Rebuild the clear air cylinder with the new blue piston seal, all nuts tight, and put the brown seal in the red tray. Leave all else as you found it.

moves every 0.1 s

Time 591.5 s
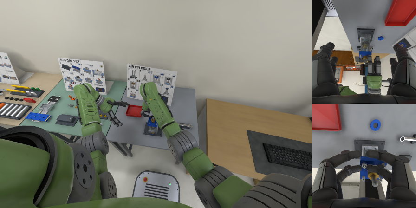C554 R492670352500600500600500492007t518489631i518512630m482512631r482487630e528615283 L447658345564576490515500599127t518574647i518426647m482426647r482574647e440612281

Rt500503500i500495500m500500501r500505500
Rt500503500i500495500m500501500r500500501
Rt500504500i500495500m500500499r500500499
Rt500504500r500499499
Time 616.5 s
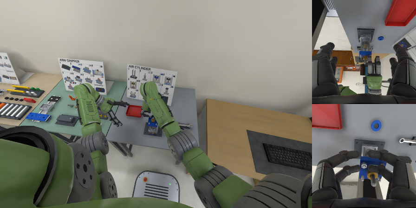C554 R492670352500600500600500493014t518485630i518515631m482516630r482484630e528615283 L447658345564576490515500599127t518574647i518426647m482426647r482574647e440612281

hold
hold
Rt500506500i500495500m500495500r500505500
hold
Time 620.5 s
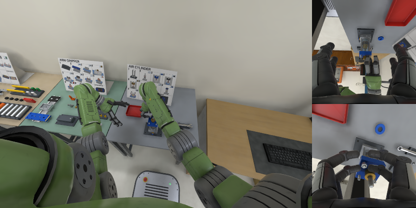C554 R492670352500600500600500509015t518485631i518515631m482516631r482485631e527614283 L447658345564576490515500599127t518574647i518426647m482426647r482574647e440612281

R504500499500519500500
R501499499500505500500
hold
hold
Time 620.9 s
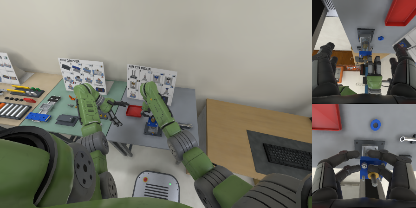C554 R492670352500600500600500492015t518485631i518515631m482516631r482485631e528615283 L447658345564576490515500599127t518574647i518426647m482426647r482574647e440612281

Rt500505500i500495500m500495500r500505500
hold
Ri500495500m500495500r500505500
Rt500504500i500495500m500495500r500505500
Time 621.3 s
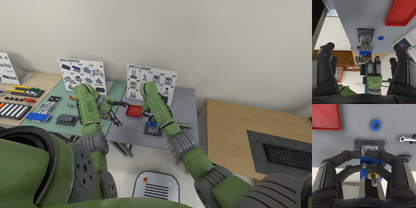C554 R492670352500600500600500492005t518489631i518510631m482512631r482489631e528615283 L447658345564576490515500599127t518574647i518426647m482426647r482574647e440612281

Ri500495500m500500499r500501500
Rt500504500i500495500m500500499
Rt500504500i500496500m500500499
Rt500499500i500499500m500499500r500502499
Rt500504496i500492494m500490495r500510494
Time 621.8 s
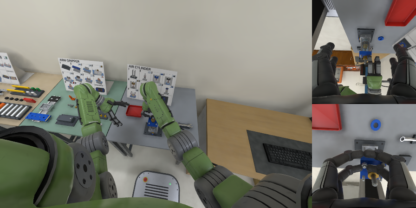C554 R492670352500600500600500492000t518492631i518506631m482513631r482489631e528615283 L447658345564576490515500599127t518574647i518426647m482426647r482574647e440612281

Rt500511490i500481485m500480487r500520486
Rt500518485i500474476m500471477r500529476
Rt500518485i500473476m500469474r500531473
R500499499501490500500t500518486
R497499498501471500500
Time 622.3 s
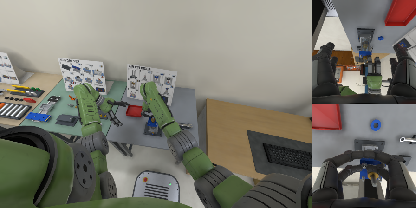C554 R492670352500600500600500497000t518494628i518504629m482512631r482489631e528615283 L447658345564576490515500599127t518574647i518426647m482426647r482574647e440612281

R495499497500457500500
R494499496500452500500
R495499495500451500500
R496499494500451500500
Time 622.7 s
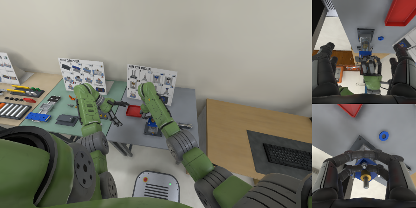C554 R489670351500600501581500558000t518494629i518504629m482512631r482489631e527612282 L448658345564576490515500599127t518574647i518426647m482426647r482574647e440612281

R497499494500462500500r500532473
R499499496500481500500
hold
hold
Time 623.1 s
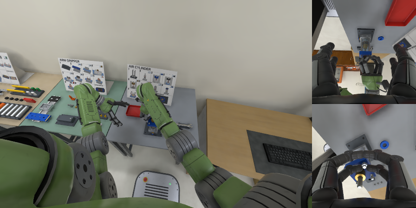C554 R488670350500600500557500582000t518494629i518504629m482512631r482489631e526611282 L448658345564576490515500599127t518574647i518426647m482426647r482574647e440612281

R501499499500500500500
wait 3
R502498499
R501497499
hold
R501496499
hold
Rm500469473
hold
hold
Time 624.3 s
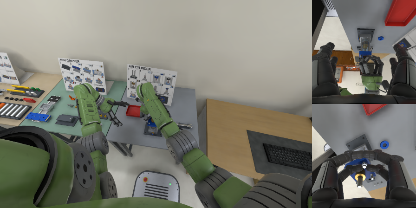C554 R488670350500600500557500582000t518494629i518504629m482512632r482489632e526611282 L448658345564576490515500599127t518574647i518426647m482426647r482574647e440612281

R501498499
R501499499
R501500499r500532472
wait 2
Rt500515488i500476480m500471476r500529475
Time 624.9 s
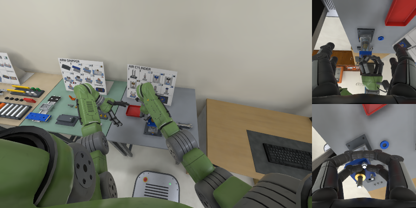C554 R488670350500600500557500582000t518494629i518504629m482512631r482489632e526611282 L447658345564576490515500599127t518574647i518426647m482426647r482574647e440613282

Rt500506495i500489491m500482487r500518487
Rt500495500i500505499m500497496r500502496
Rt500490502i500512502m500503499r500496499
Rm500504499r500495499
Rm500505500r500495500
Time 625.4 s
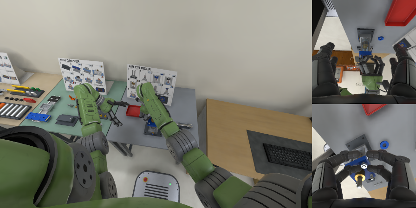C554 R488670350500600500557500582013t518485630i518514630m482514630r482485630e526611282 L447658345564576490515500599127t518574647i518426647m482426647r482574647e440612281

Ri500503501m500502501r500498500
hold
R502499500500510500500
R505499502500529500500
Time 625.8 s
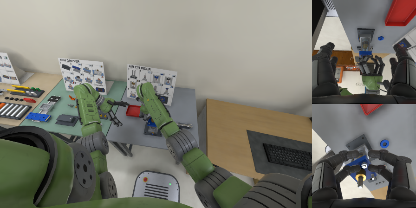C554 R488670350500600500561500579015t518484631i518515631m482516631r482484630e526611282 L447658345564576490515500599127t518574647i518426647m482426647r482574647e440613282

R507500504500543500500
R507500503500548500500
R507499501500549500500
R508499500501549500500
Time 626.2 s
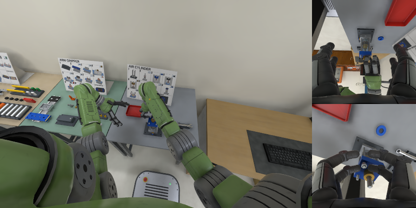C554 R491670351500600500598500518015t518484631i518515631m482516631r482484630e527613283 L447658345564576490515500599127t518574647i518426647m482426647r482574647e440612281

R507499500501538500500
R504500499500519500500
hold
hold
Rt500504500i500497500m500497500r500503500
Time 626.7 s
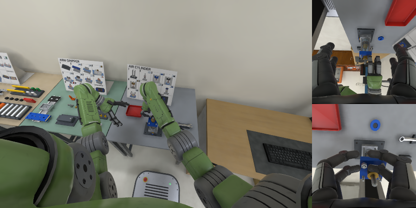C554 R492670352500600500600500492015t518484631i518515631m482516631r482484630e527615283 L447658345564576490515500599127t518574647i518426647m482426647r482574647e440612282

Rt500506500i500495500m500495500r500505500e501492499
R501499498i500495500m500495500
Rt500504500i500495500m500494500r500505500
Rt500503500i500495500m500499499r500505500
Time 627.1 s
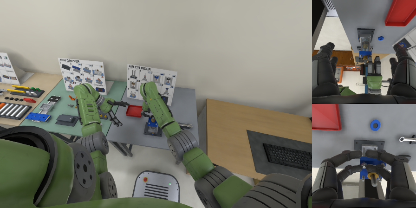C554 R492670352500600500600500492004t518490631i518510631m482512631r482488631e528614283 L447658345564576490515500599127t518574647i518426647m482426647r482574647e440612281

Rt500503500i500495500m500500499r500500499
Rt500504500i500495500r500500499
Rt500504500
Rt500503497i500493495m500491496r500509496
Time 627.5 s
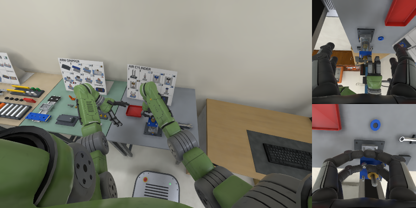C554 R492670352500600500600500492000t518494631i518506632m482512631r482488631e528614283 L447658345564576490515500599127t518574647i518426647m482426647r482574647e440612281

Rt500510491i500482486m500481488r500520488
Rt500516485i500474476m500472478r500529478
Rt500518484i500473474m500469473r500531473
R501499499500497500500t500517486i500473476m500469474
R498499498500481500500
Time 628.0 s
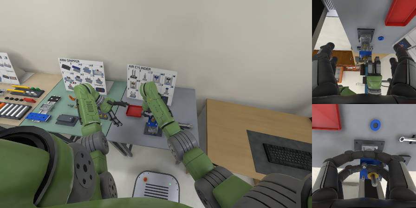C554 R492670352500600500600500493000t518495629i518504629m482512631r482488631e528614283 L447658345564576490515500599127t518574647i518426647m482426647r482574647e440612281

R495499498500463500500
R494499497500454501500
R494499495500452501500
R495499494501451500500
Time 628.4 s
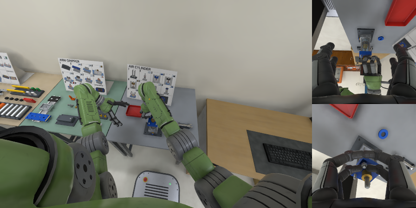C554 R490670351500600500586500550000t518495629i518504629m482512631r482488631e527612283 L447658345564576490515500599127t518574647i518426647m482426647r482574647e440612281

R495500494501454500500
R498500495500471500500
R500500497500489500500r500531474
hold
